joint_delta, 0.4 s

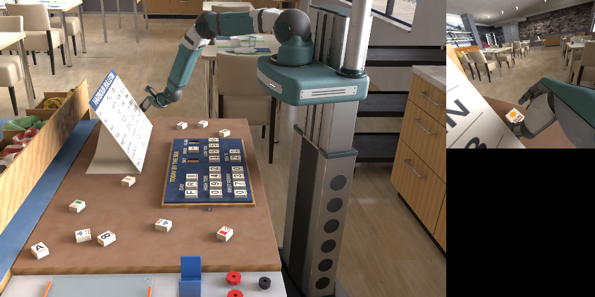R joints 55 89 64 -30 61, 512 -573 842, 73 -11 -68, -15 -99 0, 30, tips 15 16 124, 15 78 125, 6 44 74. Torso joints 820. Base. Camera 635 1239 1540, -25 -86 -44, -96 27 2

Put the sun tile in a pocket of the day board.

R498555420518508501t500499500i500501500m500500500 B500500500
